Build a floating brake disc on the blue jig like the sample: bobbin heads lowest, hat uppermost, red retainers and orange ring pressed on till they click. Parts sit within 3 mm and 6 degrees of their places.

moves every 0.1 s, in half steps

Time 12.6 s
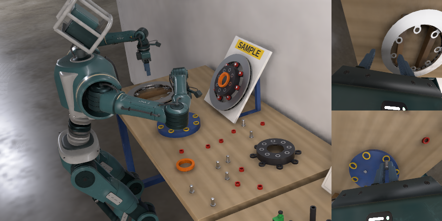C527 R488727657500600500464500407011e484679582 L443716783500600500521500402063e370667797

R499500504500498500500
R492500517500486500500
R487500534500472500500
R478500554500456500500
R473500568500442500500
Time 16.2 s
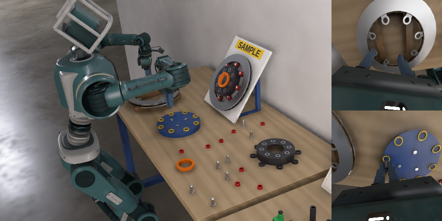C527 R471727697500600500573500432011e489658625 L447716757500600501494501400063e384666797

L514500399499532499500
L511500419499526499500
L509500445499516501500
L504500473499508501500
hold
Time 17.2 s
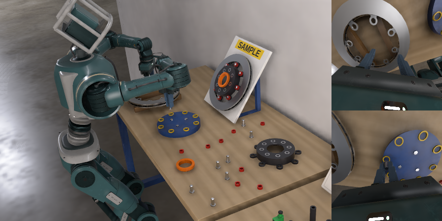C527 R471729697500600500573500432011e489659625 L449716739500600500474500403063e399666794

R497536500
R499538501e499512510
R500530500
R500518500
R500508500
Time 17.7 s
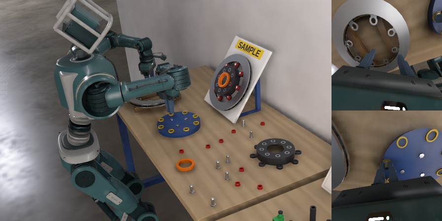C527 R471736697500600500573500432011e489662626 L449716739500600500474500403063e399666794

R500504500
hold
hold
R500504500500500500514
R500504500500500500511
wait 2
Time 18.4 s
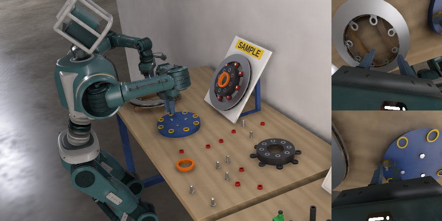C527 R471736698500600500573500432022e489662626 L449716740500600500474500403063e399666794

R500488500
R500468500
R507448484500504500514
R516436460499508501500
R526446433499514501500
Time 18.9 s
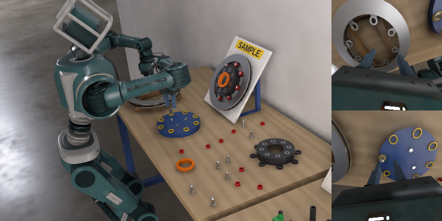C527 R473725692500600500570500429036e490657621 L449716740500600500474500403063e399666794

R535472412500518500500
R539494402500520500500
R543504397500520500500
R542508399500520500500
R542508399499522501500e477502397
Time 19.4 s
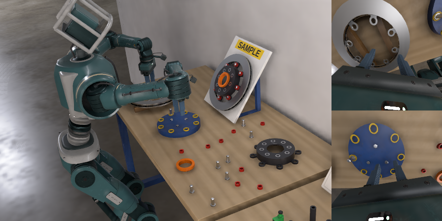C527 R484724666500600501556501417036e488656594 L449716739500600500474500403063e399666794

R542508399499522501500e470502402
R542508399500522500500e463504403
R541508400499520499500
R540508397497520500500
R542506399499520501500
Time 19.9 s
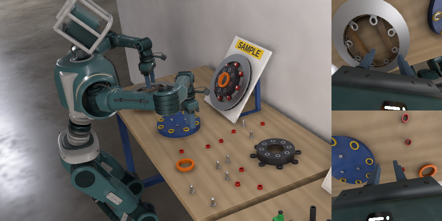C527 R495726639500600500539500408036e478658569 L449716740500600500474500403063e399666794

R542508399500522500500
R541508400500522500500
R540508397500520500500
R541506400499520499500
R541506400499522499500
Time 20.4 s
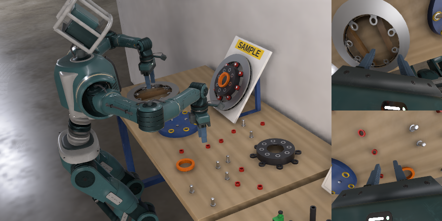C527 R507728613500600500520500402036e464662552 L449716739500600500474500403063e399666794

R542506402500522500500
R542508399500520500500e467504477
R542508399499520499500e471500481
R542506399499520499500
R541506400500520500500
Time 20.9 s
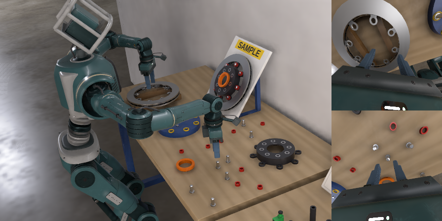C527 R518730586500600500501500400036e455664546 L449716740500600500474500403063e399667794

R539508404500520500500
R535506417499518499500
R527504437499514499500
R515502462499508499500
R507502484
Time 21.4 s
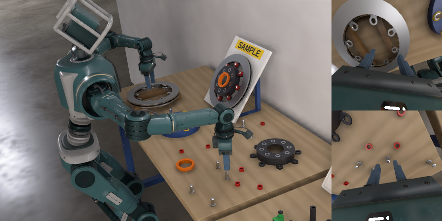C527 R525731569500600500489500401036e454665545 L449716739500600500474500403063e399667794

hold
hold
hold
R496512501500502503494
R493524502
R494536500
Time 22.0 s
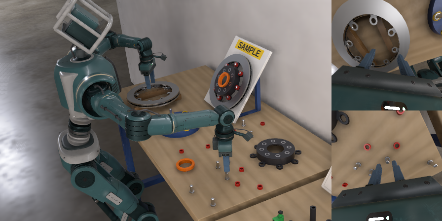C527 R524733569499600500488500401030e454665545 L449716740500600500474500403063e399667794

R494542500
R499538501
R500530500500500500478
R500516500
R500508500
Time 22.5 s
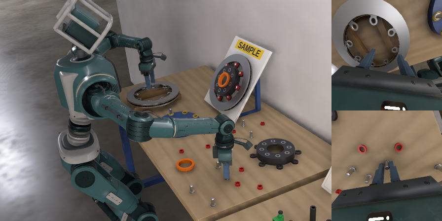C527 R523742569499600500488500401012e455667545 L449716739500600500474500403063e399667794

hold
hold
R499482501500500500496
R495462509
R481452534
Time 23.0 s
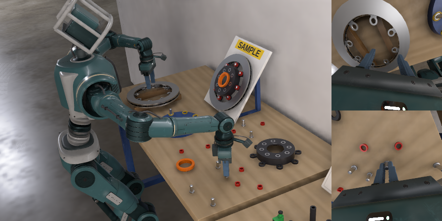C527 R523738570499600500488500401011e454666545 L449716739500600500474500403063e399667794

R464456563
R452468582
R448480589
R447488590e506492506
R445488592e513490510
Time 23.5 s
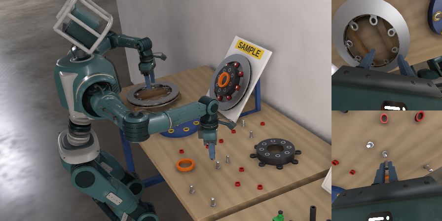C527 R511731590499600499488499401011e453665544 L449716739500600500474500403063e399666794

R448488592501498501500e520490514
R447490590e526494516
R445488592e532490522
R447488590500500500500e539488529
R448488592e547486540
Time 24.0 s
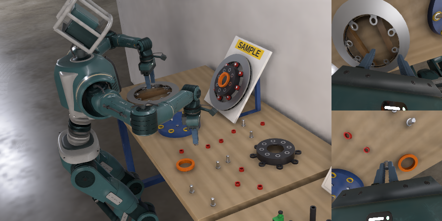C527 R497727614499600500489500401011e460662549 L449716739500600500474500403063e399666794

R448488592e550482546
R448488592e553486551
R448488592e556488563
R448488592e557482571
R447490590
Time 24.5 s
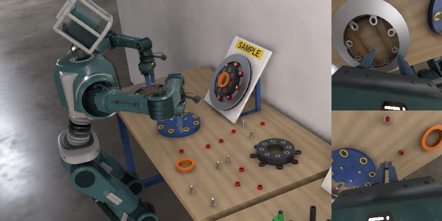C527 R483724638499600500489500401011e475658564 L449716739500600500474500403063e399667794

R448494589
R452502584
R464514563
R479522536500500500500
R492516514
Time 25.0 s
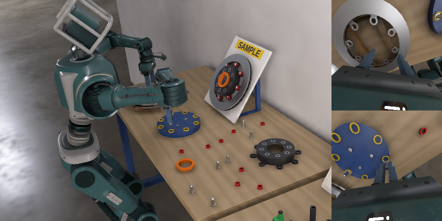C527 R472726656499600500489500401011e485657583 L449716740500600500474500403063e399667794

R497506506
hold
hold
R500512500500498500500
R499526499
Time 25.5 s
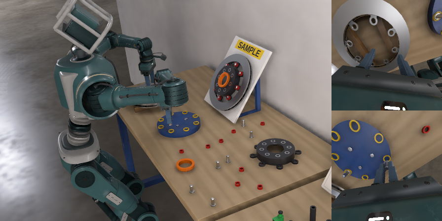C527 R471728657499600500489500401011e486658584 L449716739500600500474500403063e399667794

R499536499
R501534499501500499500e501514504
R500528500e501508504
R500518500
R500510500
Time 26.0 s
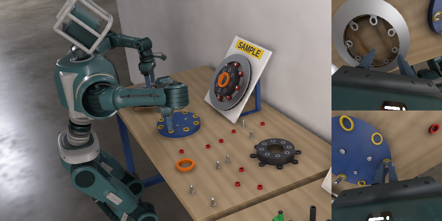C527 R471735657499600500490500401011e486661585 L449716739500600500474500403063e399666794

hold
hold
R500502500499500501514
R500502500500500500511
R501502499500500500500
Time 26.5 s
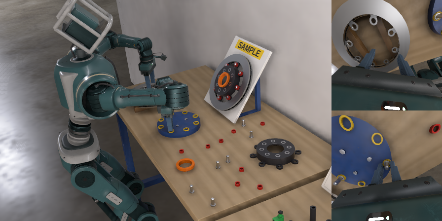C527 R471736657499600501490500401022e486661585 L449716740500600500474500403063e399667794

hold
R500488500
R500468500
R514456480500500500514
R533456448
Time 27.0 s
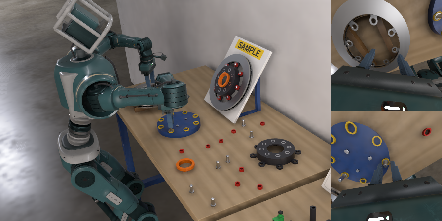C527 R473729654499600500490500401027e485659583 L449716740500600500474500403063e399666794

R549468423
R558484411
R560496408e445504416
R560500408
R560500408
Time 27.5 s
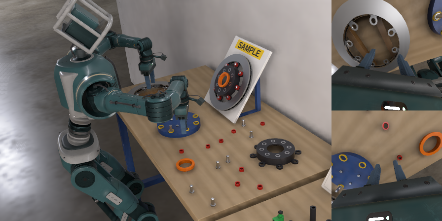C527 R489726631499600500490500401036e472659560 L449716740500600500474500403063e399667794

R560498408
R560498408
R560500408500502500500
R562500410
R562500410
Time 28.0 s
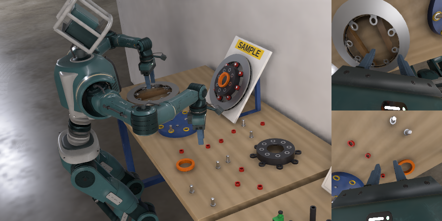C527 R505726607499600500489500401036e459663548 L449716739500600500474500403063e399667794

R560502408
R559508410
R548516427e490496496
R533526451
R519522474
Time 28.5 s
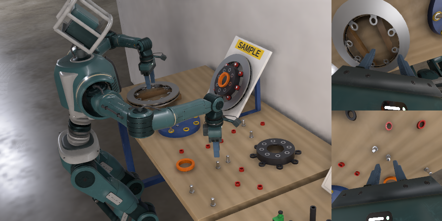C527 R518730588499600500489500401036e456663546 L449716739500600500474500403063e399667794

R507512490499500499500
hold
hold
hold
R497514503501500499494
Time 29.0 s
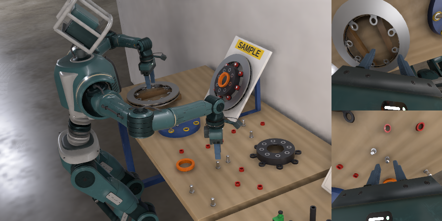C527 R518731588500600500489500401036e456664546 L449716740500600500474500403063e399667794

R494526503
R493538502
R496542501
R497540500
R499530499499502499478
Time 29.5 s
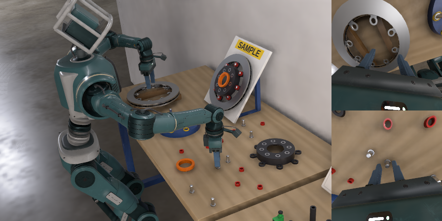C527 R517741588500600500489500401025e457665546 L449716739500600500474500403063e399667794

R500518500
R501508501500500500500
hold
R500502500
R500502500500500500496
hold
R500498500
R499480501
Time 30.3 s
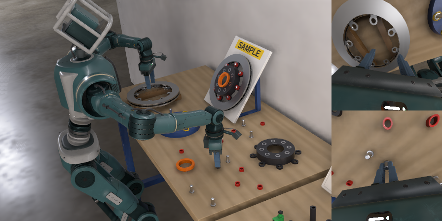C527 R517742588500600500488500401011e457666547 L449716740500600500474500403063e399667794

R495460511500498500500
R482454541500494500500
R470460574500492500500
R464472595500490500500
R460484603500488500500
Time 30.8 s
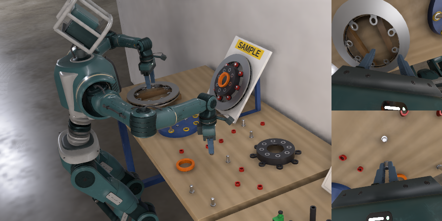C527 R511732602501600500494500400011e459664548 L449716740500600500474500403063e399667794

R458490604501488501500e542486535
R457490603501488501500e546484542
R460490603500488500500e549486547
R460492603500488500500e552488556
R458490604501488501500e552486564
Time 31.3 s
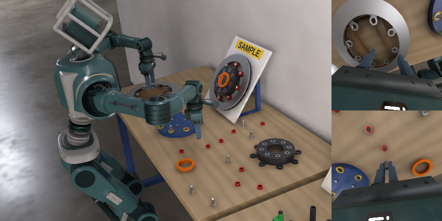C527 R500730629501600500505500400011e472661560 L449716739500600500474500403063e399666794

R458490604501488501500e552486573
R461490601500490500500e550488578
R462492597500490500500e545492583
R469494576500492500500e532494567
R477494553501494501500e519494543
